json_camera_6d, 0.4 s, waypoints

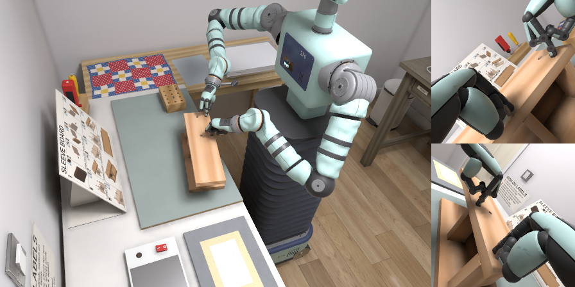R -38 -117 1338, -13 91 41, -45 31 -84, 0, tips 18 37 68, 15 39 104, 5 36 63. L -15 -34 1255, -39 52 76, 90 39 19, 0, tips 18 -37 68, 15 -38 104, 5 -37 62. Base. Camera 1867, 5 -71 -70
{"right": {"position": [-0.038, -0.117, 1.338], "rotation": [0.885, 0.288, -0.365, -0.447, 0.312, -0.838], "gripper": 0.000, "thumb": [0.018, 0.037, 0.068], "index": [0.015, 0.039, 0.104], "middle": [0.005, 0.036, 0.063]}, "left": {"position": [-0.015, -0.034, 1.255], "rotation": [0.199, -0.756, 0.623, 0.898, 0.395, 0.192], "gripper": 0.000, "thumb": [0.018, -0.037, 0.068], "index": [0.015, -0.038, 0.104], "middle": [0.005, -0.037, 0.062]}, "base": [0.000, 0.000, 0.000]}

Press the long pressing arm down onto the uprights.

{"right": {"position": [-0.042, -0.106, 1.347], "rotation": [0.884, 0.286, -0.370, -0.452, 0.322, -0.832], "gripper": 0.000, "thumb": [0.019, 0.037, 0.068], "index": [0.014, 0.042, 0.106], "middle": [0.005, 0.037, 0.063]}, "left": {"position": [-0.021, -0.022, 1.268], "rotation": [0.197, -0.757, 0.623, 0.905, 0.386, 0.182], "gripper": 0.000, "thumb": [0.018, -0.037, 0.068], "index": [0.014, -0.044, 0.106], "middle": [0.005, -0.037, 0.062]}, "base": [0.000, 0.000, -0.001]}
